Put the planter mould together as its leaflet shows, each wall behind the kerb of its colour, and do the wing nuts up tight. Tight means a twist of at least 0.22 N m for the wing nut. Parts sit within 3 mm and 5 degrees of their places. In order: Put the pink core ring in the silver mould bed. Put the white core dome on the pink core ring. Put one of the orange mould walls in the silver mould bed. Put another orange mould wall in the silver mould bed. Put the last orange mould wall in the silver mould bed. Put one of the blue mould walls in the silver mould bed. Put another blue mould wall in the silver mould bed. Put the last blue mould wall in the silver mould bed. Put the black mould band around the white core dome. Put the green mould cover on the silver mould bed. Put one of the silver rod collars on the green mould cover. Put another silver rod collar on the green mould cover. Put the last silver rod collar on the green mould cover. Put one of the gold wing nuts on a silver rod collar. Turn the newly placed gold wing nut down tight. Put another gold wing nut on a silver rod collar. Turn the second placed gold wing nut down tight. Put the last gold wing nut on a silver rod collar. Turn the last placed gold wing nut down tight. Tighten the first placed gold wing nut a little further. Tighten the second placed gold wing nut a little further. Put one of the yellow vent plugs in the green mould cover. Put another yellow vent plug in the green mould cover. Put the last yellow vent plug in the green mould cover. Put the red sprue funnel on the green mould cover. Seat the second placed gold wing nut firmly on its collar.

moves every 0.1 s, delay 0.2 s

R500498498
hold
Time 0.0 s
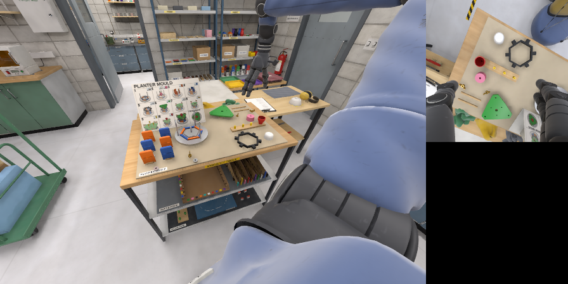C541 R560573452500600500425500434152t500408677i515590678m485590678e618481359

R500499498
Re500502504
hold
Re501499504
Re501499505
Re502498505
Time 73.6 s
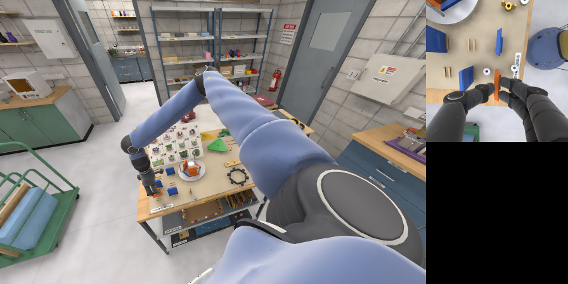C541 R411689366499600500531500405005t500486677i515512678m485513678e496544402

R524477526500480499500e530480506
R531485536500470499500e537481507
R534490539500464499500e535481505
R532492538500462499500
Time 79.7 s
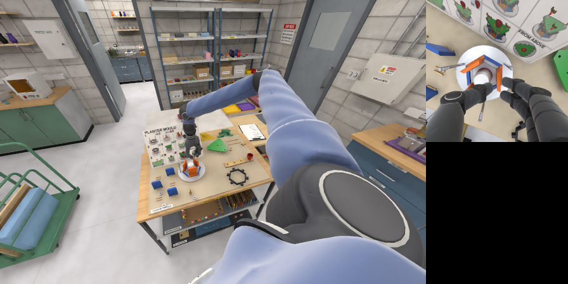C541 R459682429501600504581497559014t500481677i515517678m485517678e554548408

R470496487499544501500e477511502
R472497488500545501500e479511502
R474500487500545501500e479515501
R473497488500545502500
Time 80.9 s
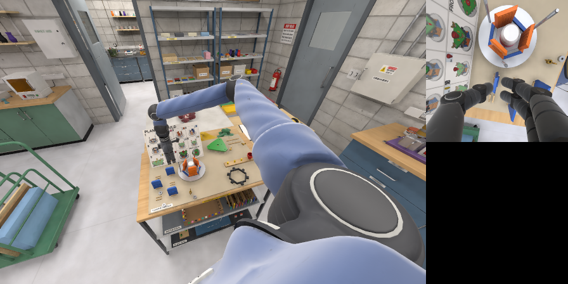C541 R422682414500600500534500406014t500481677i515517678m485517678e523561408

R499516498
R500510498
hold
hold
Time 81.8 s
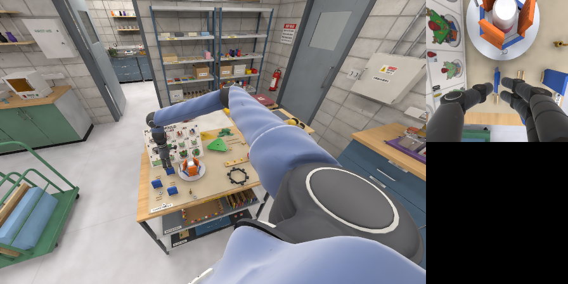C541 R420691413499600500529500404014t500481677i515517678m485517678e521566407

R501499499
hold
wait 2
R501505499500499500500t500493500i500507500m500507500
R501511499500498500500
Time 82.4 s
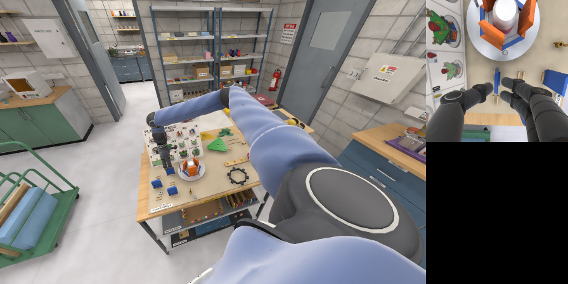C541 R420691413499600500529500404014t500481677i515517678m485517678e522566407

R501512499
R500510499
R500509498
R500508498
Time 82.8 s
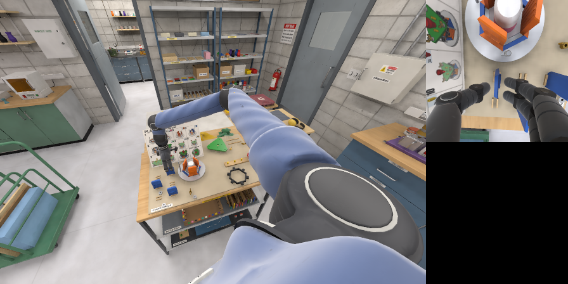C541 R420697413499600500531500405027t500474677i515524678m485524678e521569407

hold
hold
hold
Rt500506500i500495500m500495500
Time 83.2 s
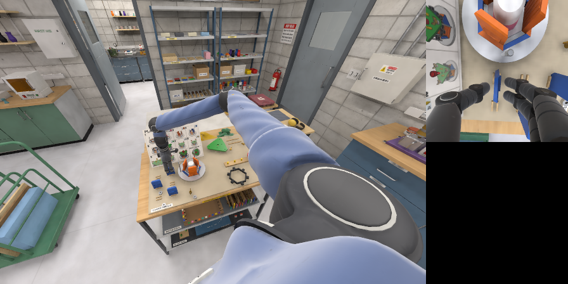C541 R420699413499600500531500405027t500474677i515524678m485524678e521570407

hold
Rt500506500m500495500
Rt500506500i500495500m500495500
Rt500506500i500495500m500495500
Rt500506500i500495500m500495500
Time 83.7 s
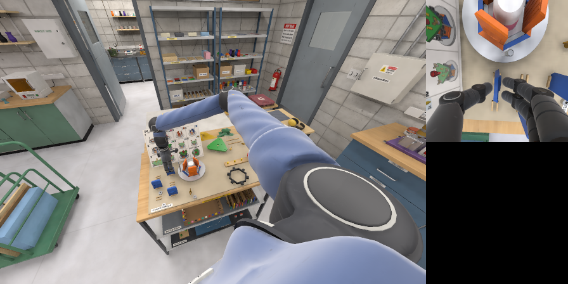C541 R420699413499600500531500405016t500481677i515520678m485519678e521570407

Rt500506500i500495500m500494500
Rt500501500i500499500m500499500
Rt500506497i500497498m500496498
Rt500511495i500493497m500492496
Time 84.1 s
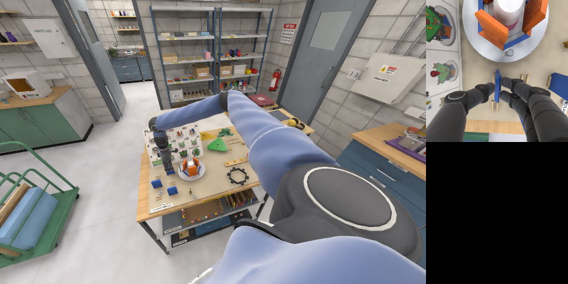C541 R420699413499600500531500405007t500486678i515515679m485515679e521570407

Rt500514493i500490496m500489495
hold
Rt500513494i500489496m500489496
R500493498
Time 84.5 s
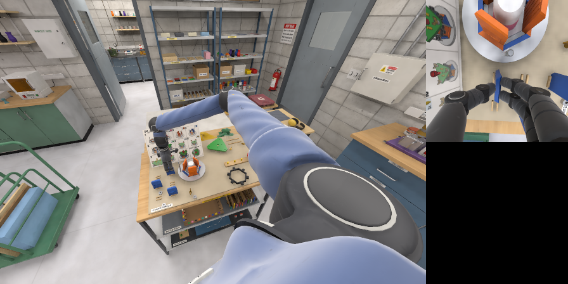C541 R420699413499600500531500405005t500487676i515515678m485514678e521570407

R500485499
R500480499
R500482498
R500489498
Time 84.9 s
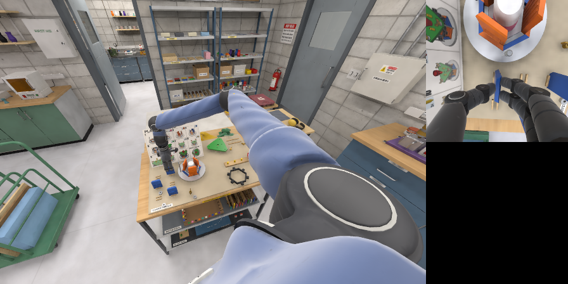C541 R420695413499600500531501405005t500487676i515515678m485514678e522568407

R500495499
hold
hold
R500498498
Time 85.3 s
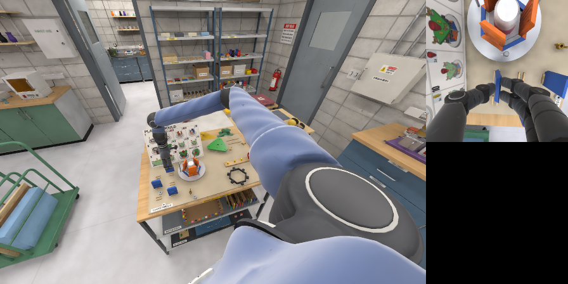C541 R420692413499600500531500405005t500487676i515515678m485514678e522567408

R500491498
R500478498
R500464498e500481502
R500453499
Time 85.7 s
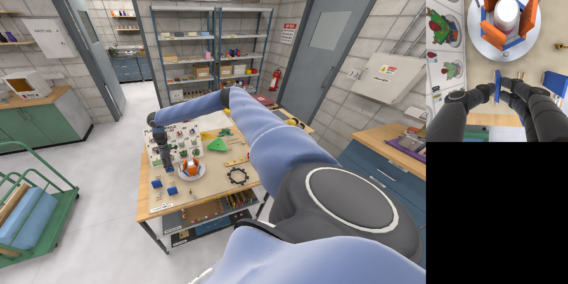C541 R421688413499600500531500405005t500487676i515515678m485514678e523565408

R502451499500501499500
R508455499499504499500e507462501
R517466499499514500500e510451499
R528478500499528500500e521460499
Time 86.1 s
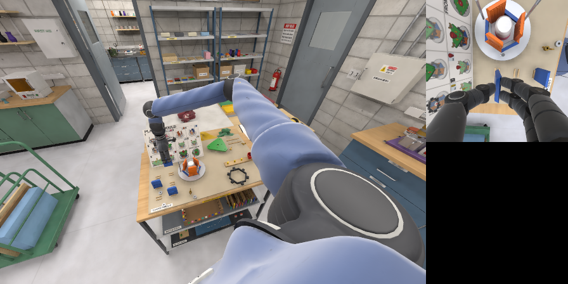C541 R421671413499600500530501404005t500487676i515515678m485514678e526551408

R537490499497538500500e535489501
R538495500497543501500e542507502
R538501500497543500500e542514501
R537504500497541500500e540512499
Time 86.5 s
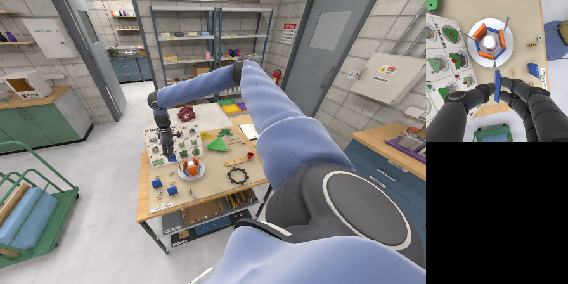C541 R434663414498600499485498401005t500487676i515515678m485514678e541542409

R531510498497532499500
R521516497498517499500
R511519498500506499500
R504516499
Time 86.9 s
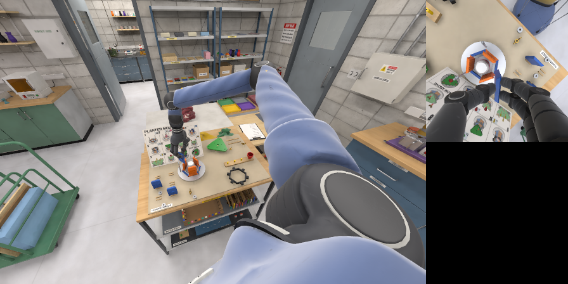C541 R449668414496600496435495424005t500487676i515515678m485514678e553547408

R501510499500500500500
hold
hold
hold
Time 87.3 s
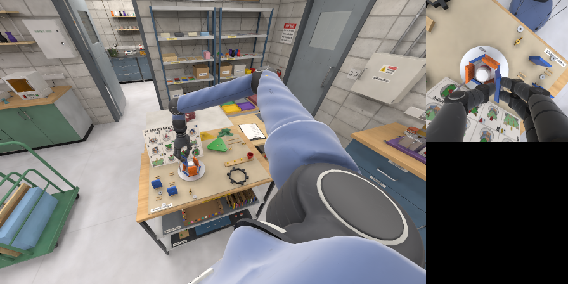C541 R450673414497600496434495425005t500487676i515515678m485514678e554550408

R500498498
hold
hold
hold
hold
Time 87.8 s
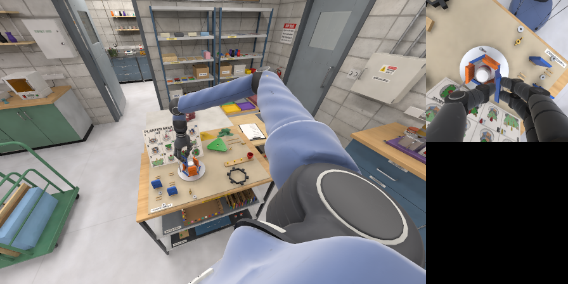C541 R450673414497600496434495425005t500487676i515515678m485514678e554550408

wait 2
R499506497500500501500
R497514495501500501500
R498523496
R499529498e493516501
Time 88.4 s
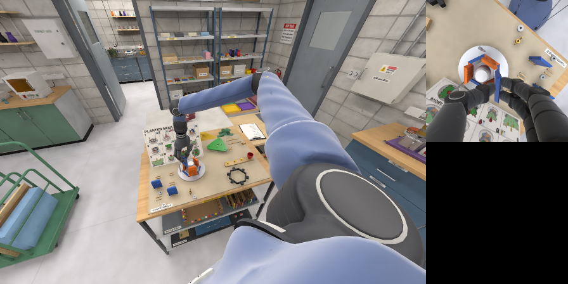C541 R449678413496600497435495425005t500487676i515515678m485514678e554552408

R500529499e495515500
R501525499e496512500
R501519499
R502514499
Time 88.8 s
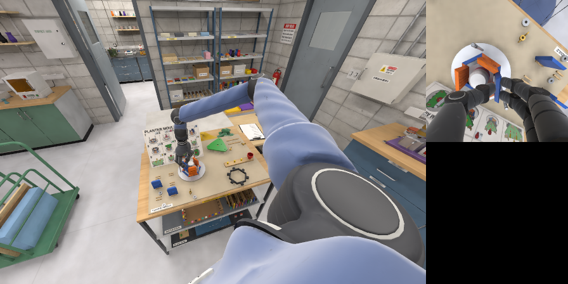C541 R450690414496600497434495425005t500487676i515515678m485514678e551558408

R501510499
R501508499
hold
R500500499
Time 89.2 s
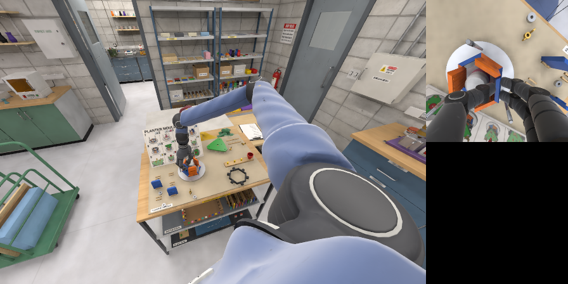C541 R450695414496600497434495425005t500487676i515515678m485514678e550561409

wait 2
R500499498t500506498i500494498m500494498
R500498498t500501500i500499500m500499500
Rt500499500i500502500m500502500
Rt500498500i500503500m500503500
Rt500498499
hold
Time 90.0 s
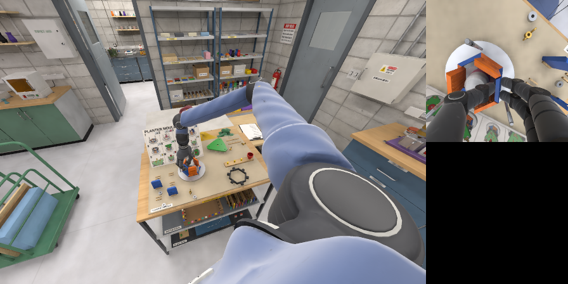C541 R450695414496600497434495425009t500485677i515517678m485517678e551561409

R500496499
R500493499i500499500
R500485498t500498501
R499476496
R496471490500497500500t500498500
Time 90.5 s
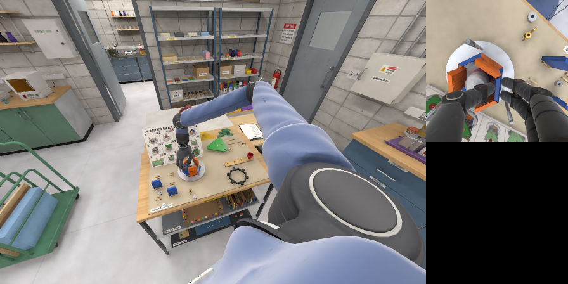C541 R450693414496600497434495425011t500484676i515517678m485518678e552560408

R491472481500491500500
R486482468501480499500t500499500e483488502
R480493457502469499500e472491502
R477501451503460499500e466494502
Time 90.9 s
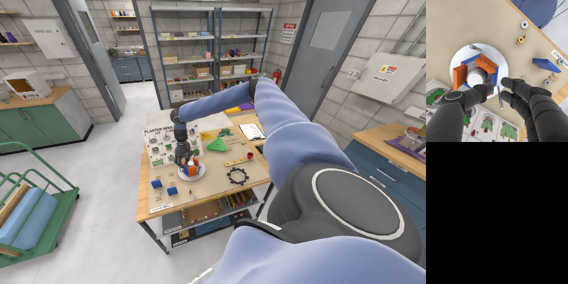C541 R447683406496600497447495415013t500482676i515517678m485518678e549554409

R478503449503456499500
R478503449502458499500
R480505452501464499500
R485508462501477499500e469504498
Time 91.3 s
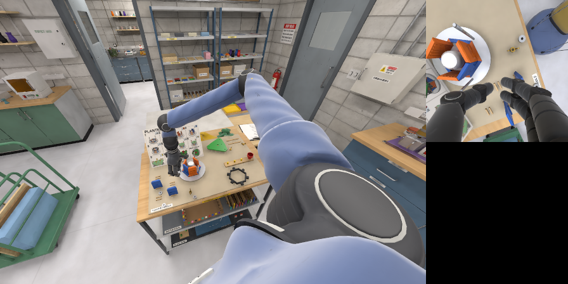C541 R439684388498600500499500400013t500481677i515517678m485518678e533552409

R490512474500489499500e478506499
R494513486500496500500e488509499
R498512494
R500507497
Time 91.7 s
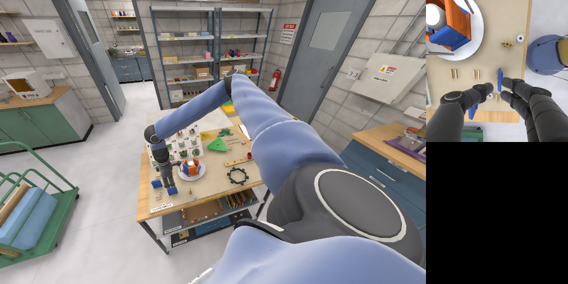C541 R433688374500600501529501404013t500481677i515517678m485518678e522554408

R500501499
hold
hold
hold
